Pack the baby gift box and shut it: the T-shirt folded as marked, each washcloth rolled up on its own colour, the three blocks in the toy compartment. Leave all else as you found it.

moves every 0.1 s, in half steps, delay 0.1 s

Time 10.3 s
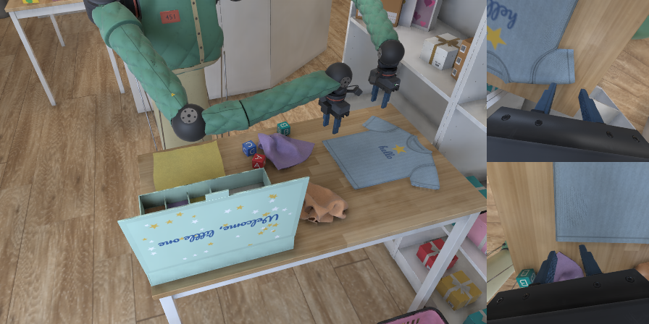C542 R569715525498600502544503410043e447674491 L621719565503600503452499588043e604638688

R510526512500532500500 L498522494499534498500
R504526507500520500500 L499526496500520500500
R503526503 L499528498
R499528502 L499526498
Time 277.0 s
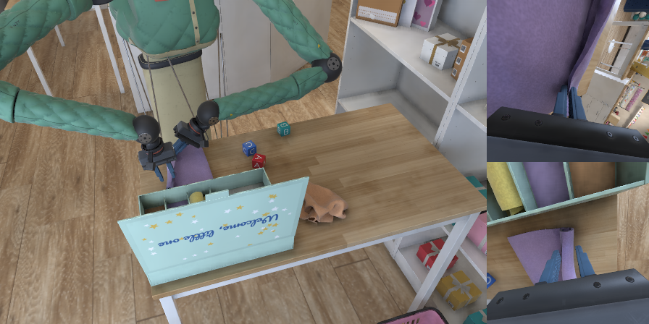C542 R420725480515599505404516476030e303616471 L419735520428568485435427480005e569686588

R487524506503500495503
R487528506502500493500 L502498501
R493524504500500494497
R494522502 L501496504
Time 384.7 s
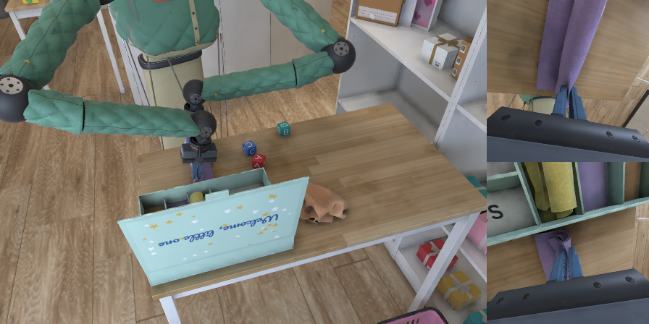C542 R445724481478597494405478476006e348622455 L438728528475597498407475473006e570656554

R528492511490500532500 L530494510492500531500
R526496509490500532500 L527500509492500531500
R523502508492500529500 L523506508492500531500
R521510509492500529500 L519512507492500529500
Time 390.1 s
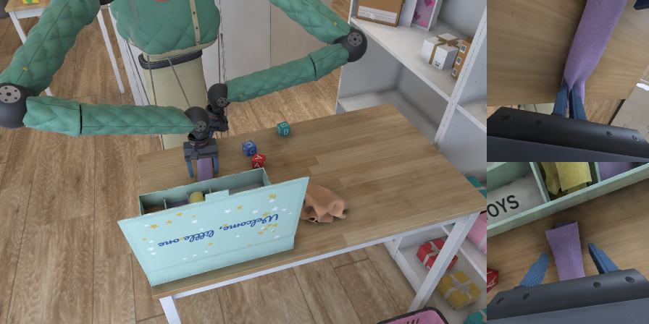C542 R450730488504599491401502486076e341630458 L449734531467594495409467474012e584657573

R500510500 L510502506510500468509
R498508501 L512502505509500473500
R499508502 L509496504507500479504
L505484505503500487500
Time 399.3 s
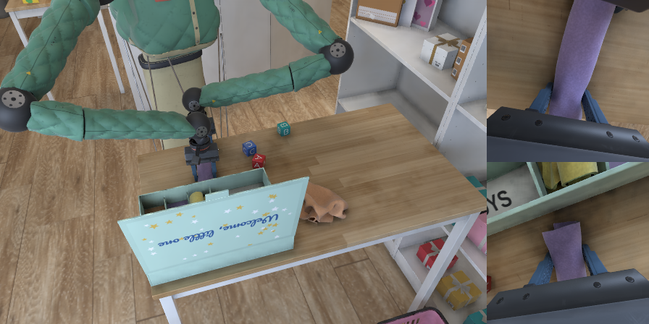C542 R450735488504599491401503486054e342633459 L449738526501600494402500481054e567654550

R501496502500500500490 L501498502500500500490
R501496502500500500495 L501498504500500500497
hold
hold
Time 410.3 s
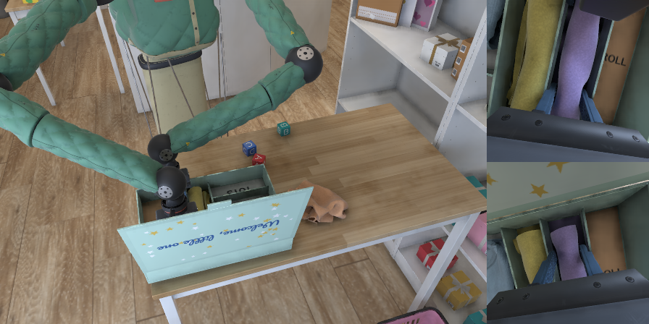C542 R442724411508597479403503475045e332617458 L436729448505598483404500472042e537644523

R500460506500500500506 L498456507498500501513e500484494
R500450508 L498450509e500484494
R500442506500500500509 L501446510500500500507e502478493
R500440508 L501442512
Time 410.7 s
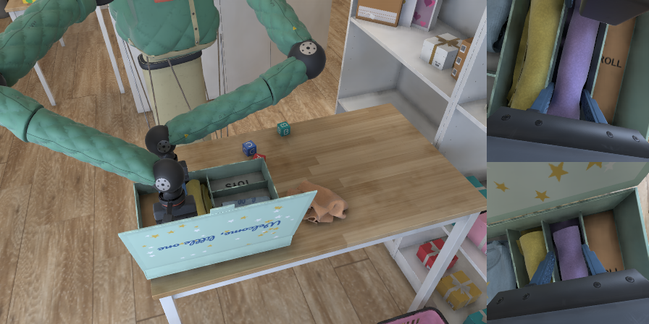C542 R441717412507598479403502475052e330613458 L435721448504598482404499472051e539639522

R500440506e496480499 L501440512
R499460504e501486498 L500462508
hold
L501496504
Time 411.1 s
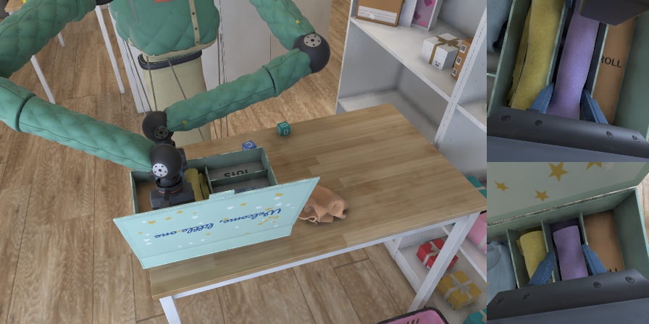C542 R441707413507598480403501475053e328608458 L435710449504598483404499472052e541634521

hold
hold
hold
hold
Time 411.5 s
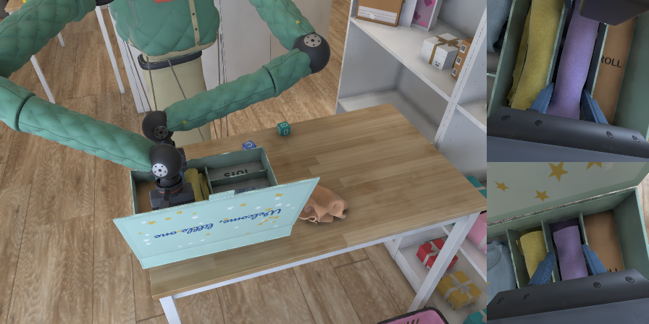C542 R441707413507598480403501475053e328608458 L435710449504598483404499472052e541634521

hold
hold
hold
hold
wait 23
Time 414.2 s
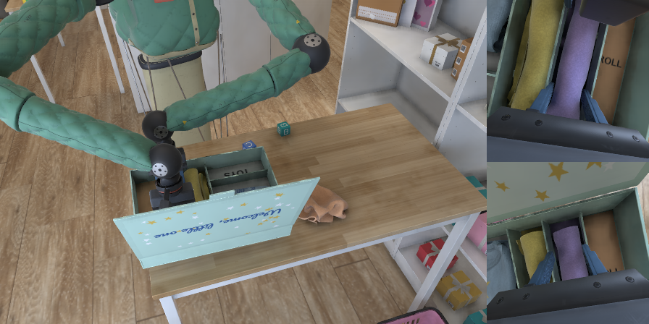C542 R441707413507598480403501475053e328608458 L435710449504598483404499472052e541634521

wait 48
R502504499 L501510504
R504514499 L502524501
R504516499 L502532499
R504514499 L502532499
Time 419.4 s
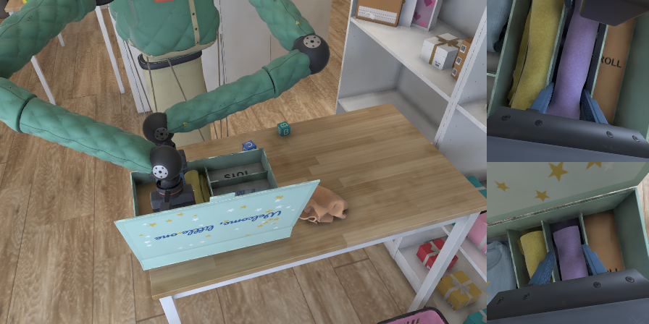C542 R441709413507598479403502475053e328609458 L435713449504598482404499472052e541636522

R504510501 L502532499
R504508501 L501530502
R503506503 L501530502e478514496
R501504504 L501528504
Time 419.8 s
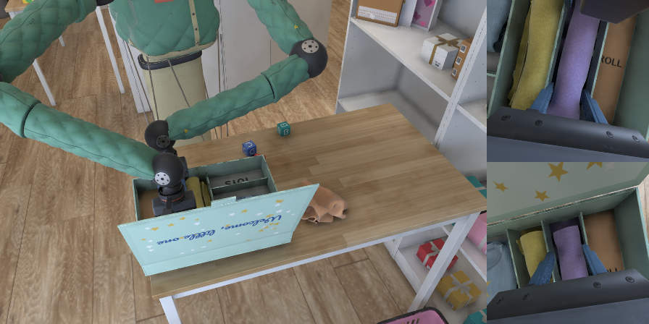C542 R441715412507597479403501475053e330612458 L435719448504598481404498472052e540639522

R501502504 L503526503
R501502504 L503526503
R502500501 L502524501
R501500504 L503522503
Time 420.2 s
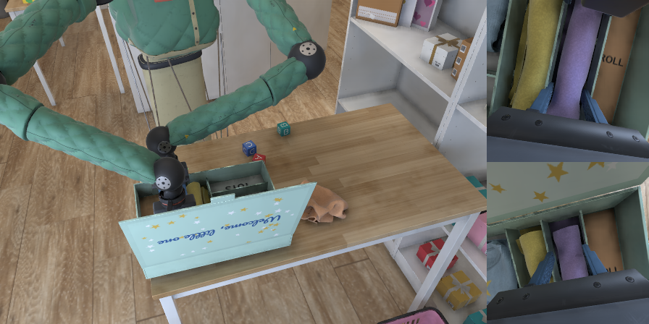C542 R441718411507597479403501475053e331613458 L435724448504598480404498472052e538641523

R502500506 L503522503
R501500504 L503520503
R501500504 L503520503
R501500504 L501520504
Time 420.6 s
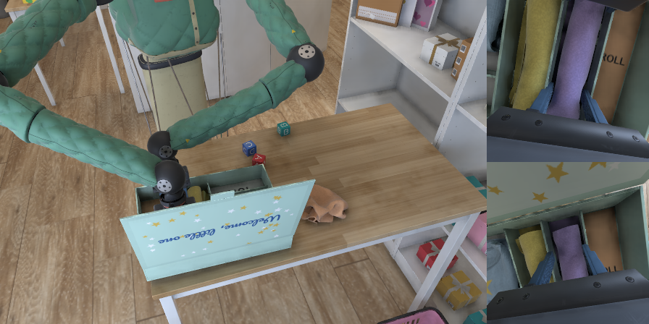C542 R441720411507597478403501475053e331614458 L435728447504598480404499473052e538643523

R501500504 L501520504
R501498504 L501518504
R501498504 L501514504
R501498504 L502512506
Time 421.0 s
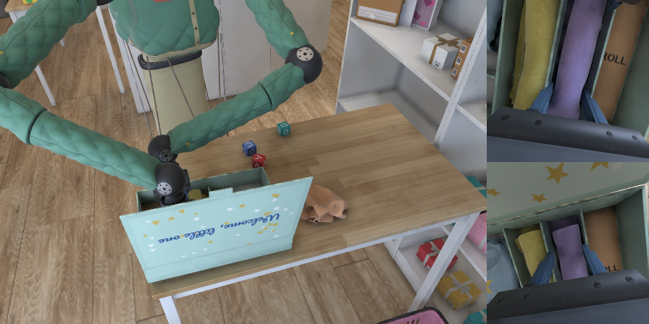C542 R441722411508597479403502474053e332616458 L435731447505598480404499473052e537645523

R499500502 L502510506
R496500501 L504510505
hold
hold
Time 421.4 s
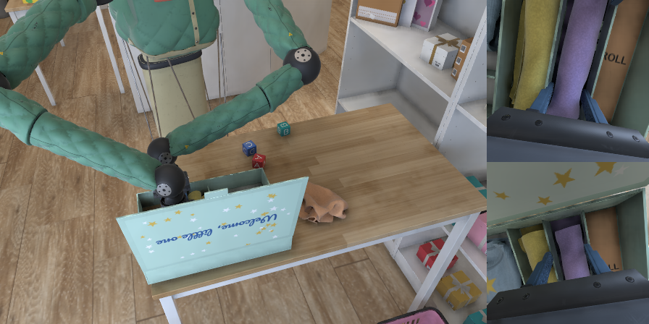C542 R442723411509598480403503475060e332616458 L435733447506598482404501473052e535646523

hold
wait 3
R499496504
hold
hold
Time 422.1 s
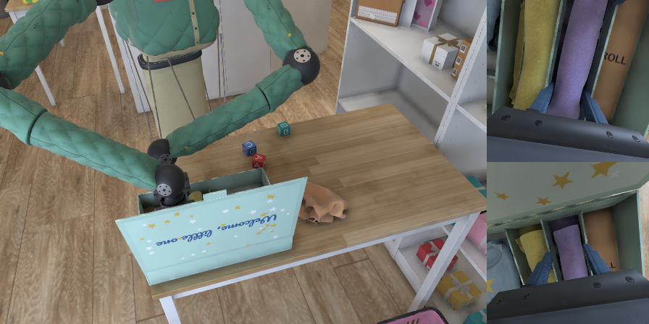C542 R441723411508598480403503475060e332616458 L435734447507598482404502473052e535646523

hold
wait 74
L499496502499498504490
R501496504 L499494502
R501488504 L499492502
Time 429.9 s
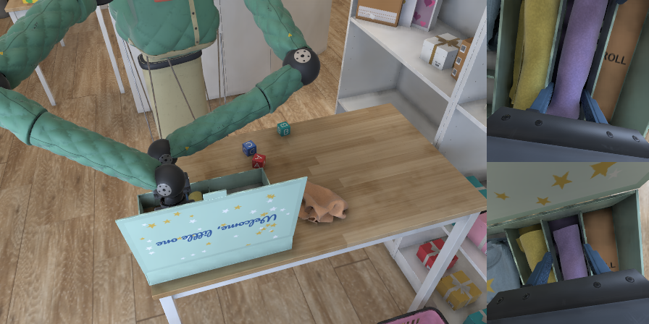C542 R441723411508598480403503475060e332616458 L435734447507598483404502473052e535646523

R501480504 L499490502e495500497
R502476506 L499488504
R500478506 L499482502
R501476504 L501478502
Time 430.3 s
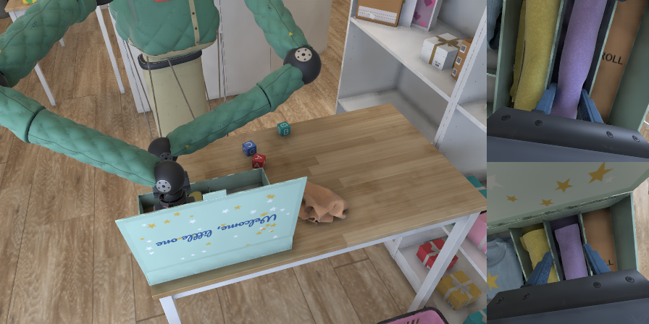C542 R441719412508598480403503475060e331615458 L435732448505598483404500472042e536645523

R501476504 L502474501
R501476504e511490495 L501468504
R501478504e511492495 L499468504
R501484504 L499478504
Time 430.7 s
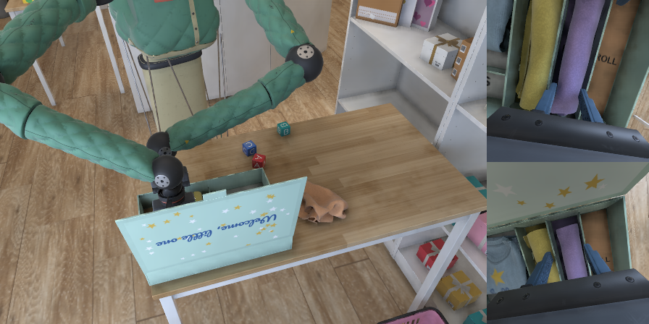C542 R441715412508598479403503475060e330612458 L435727448505598482404500472042e537643523

hold
hold
hold
hold
R502482506 L502470506502504499500e498484494
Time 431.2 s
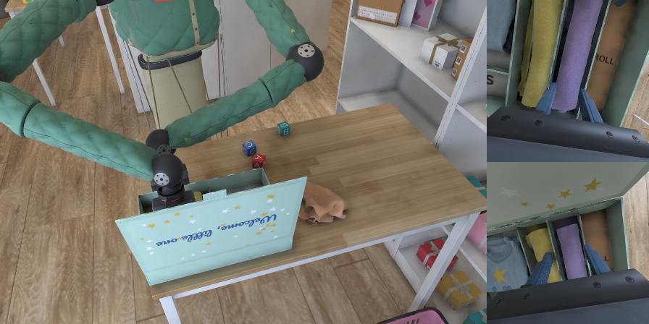C542 R441714412508598480403503475060e330611458 L435725448505598483404500472042e537642522

R502470508 L505444511502508499500e507472494
R500464508502500499500 L511434511502508501500e516468498
R501466510 L516440514502510501500
R503468510 L520452513502510501500
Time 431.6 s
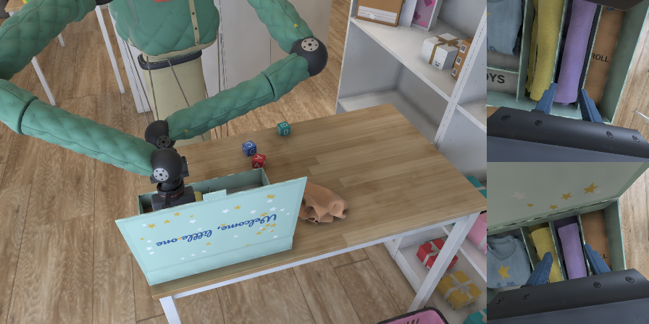C542 R441710413508598480403503475060e328609458 L436716449504599484403500476042e540636522

R503470512501500502500 L522462512504510501500
R503474510502500501500 L527476513504516499500
R507476509502500501500 L535484513504522499500
R507482509 L549488518506526498500
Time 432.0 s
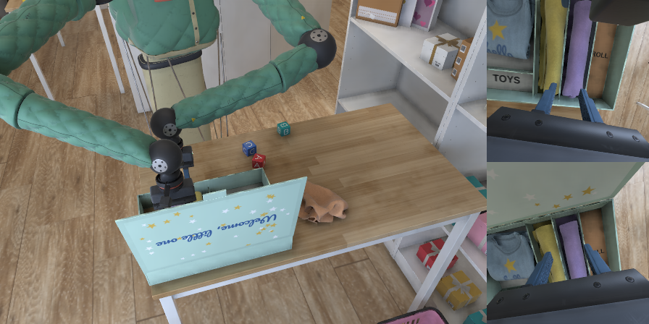C542 R442704414508598481403503475060e327607458 L441708451502599486401500486042e547631524

R507486510502500501500 L562490522506526498500e546482524
R507490510504504501500 L573492525504526499500e554480530
R511492511504506501495 L582490527504526499497e558484538
R514494515504508501500 L591490528506526498507e562488545
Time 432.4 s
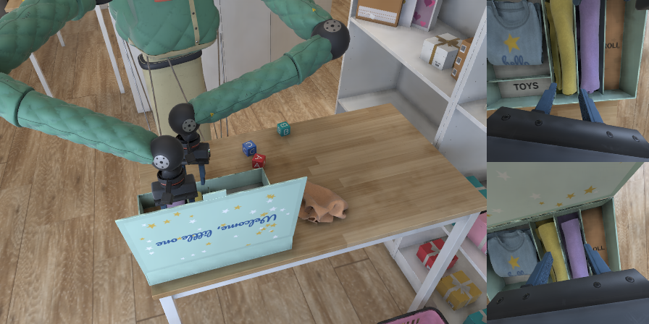C542 R443702416507598483403503476060e328606458 L453707455501599489400501505042e558627530

R519494515504508501500 L598490533506528498500e566482550
R523498516504508501505 L597490533506526498500e562482551
R528496517504508501490 L600488532506526498500e561482554
R532496518504510501496 L600492530506526498500e557484555
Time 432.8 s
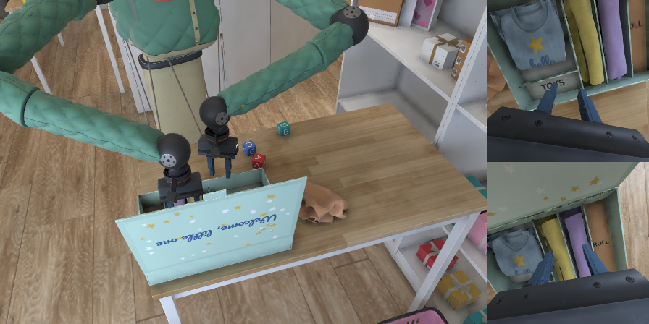C542 R447701419505599486402503482055e332606457 L474705461500600492403502525039e573622541

R535494519504510499500 L598494531504526499500e553486556
R541494522504508499500 L597494533504526499500e549486555
R544494523504508501496 L590496533506526498496e544488552
R548494522504508501500 L582496527506526498500e536492546
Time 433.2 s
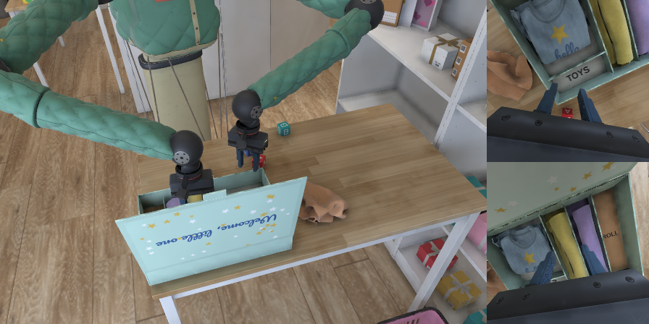C542 R455701422505599489401504489051e338607455 L495704467499600496410501544039e587617555

R552496521504508501500 L574496521506526498500e527490536
R555498524504508501500 L567500518504522499500e521492530
R557498526504508501495 L561506516503518497500
R559496527504508501500 L556514515501514498500
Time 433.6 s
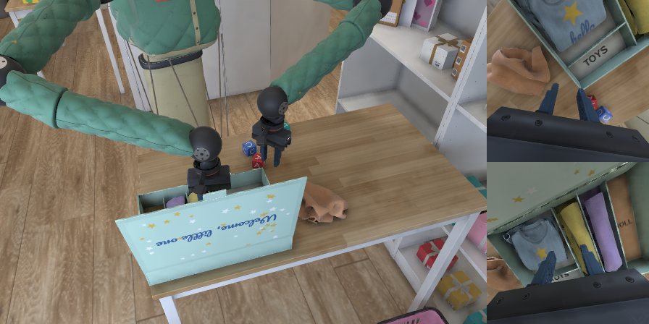C542 R466700427504600493400503495047e349608453 L512704472500600499420500560035e594614565

R563494526504508501500 L553520512501514498500
R568496529504508499500 L553528510503514497500
R568496527504508499494 L552534506503514497500
R568498527504508501500e583516500 L549538503501514498500
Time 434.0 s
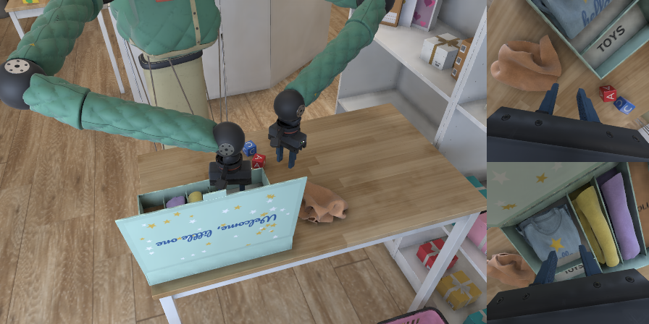C542 R480700432503600496400503502042e361610452 L524709474501600501427500568035e598615571

R571498530504510501500e584512502 L546542502501516498500
R573496531504508499500 L544544502501516498500
R570494528504508499500 L541544505501514498500e495518497
R542494517 L524526506
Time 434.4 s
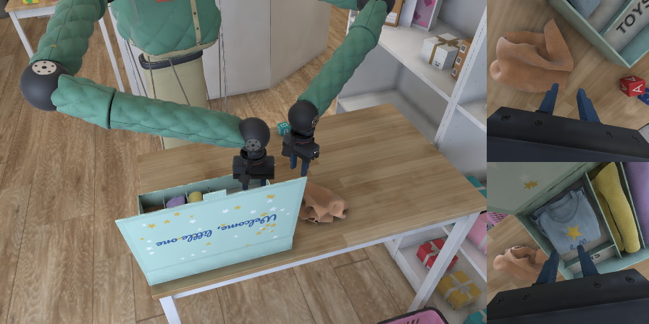C542 R495701438502600499400502508036e376612452 L535719474503600503435500576035e599618574

R512496507
hold
hold
hold
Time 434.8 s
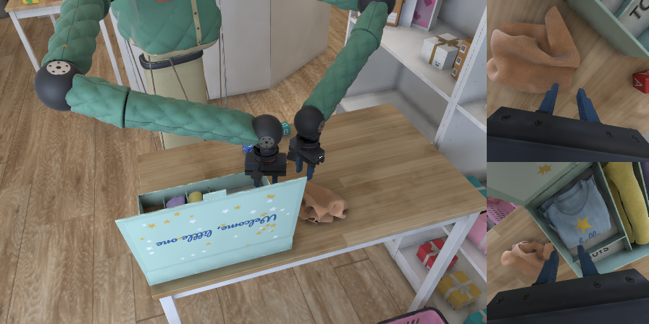C542 R501700440502600500401502510036e382613452 L538723474503600503438500578035e599618575

hold
R498498501 L498498501
hold
R496498499
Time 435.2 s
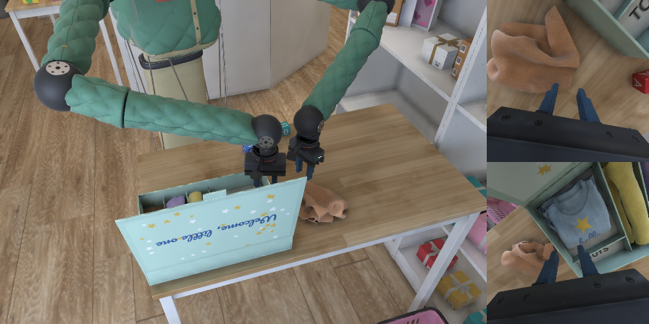C542 R501700440502600500401502510036e382613452 L538722474503600503438500578035e599618575

hold
hold
hold
L507476509495500505500
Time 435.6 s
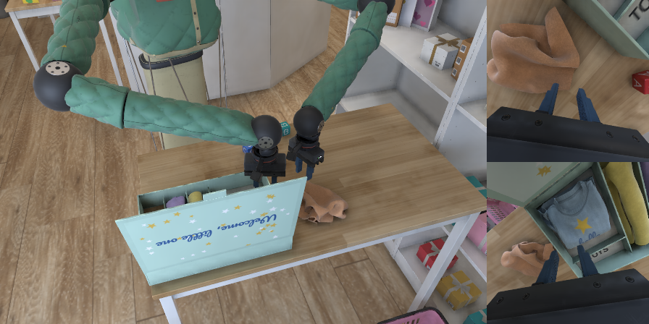C542 R501700440502600500401502510036e382613452 L538722474504600503438500578035e599618575

R501498502 L515456517491498511500
R511496509500502500500 L522448521489498513500
R522498512 L521452523491498513500
R527500513500502500500 L522454521491498513500
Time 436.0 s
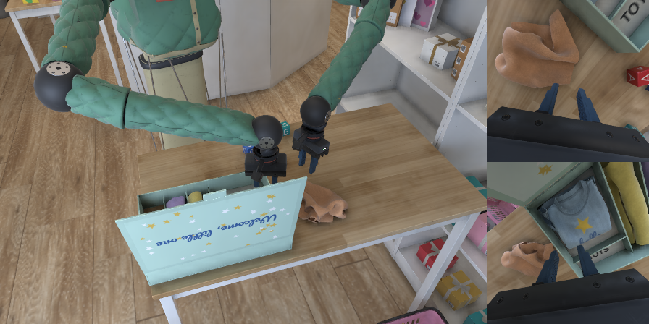C542 R502700441502600500401502511036e383613452 L541716477497600497437500578035e604616583

R526502509500502500500 L520458519491498513500e519488545
R524504510500502500500 L518458520489498513500
R524504510500502500500 L517456522489498511500
R522506512500502500500 L519456524487496514500
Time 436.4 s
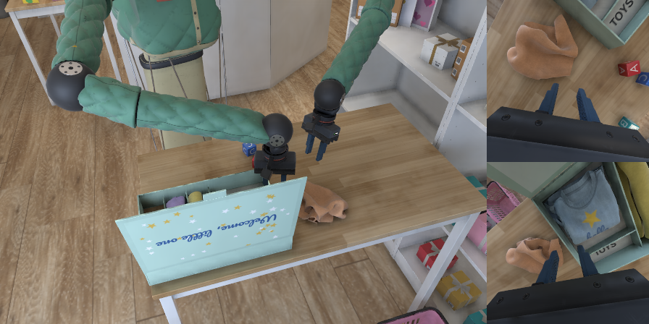C542 R508701443502600500401502512036e389614453 L546707481488599490436500577035e609613596

R522506512499502498500 L522456525486496516500
R517508510 L522458527485496519500
R515512508500502500496 L522458525483496519504
R515520508500502500500 L521458523484496517500
